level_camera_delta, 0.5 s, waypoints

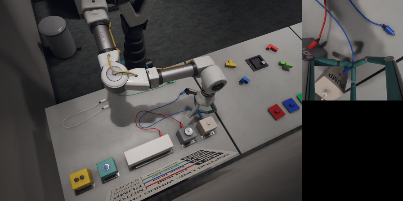R 277 898 358, 4 100 -9, 74 3 67, 1, tips 0 -8 166, 5 3 166, -4 5 165. Base. Camera 910, 4 90 43, 100 -5 0

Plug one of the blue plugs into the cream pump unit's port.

R505499490499505499499t500507496i493496495m506493496 B500500500
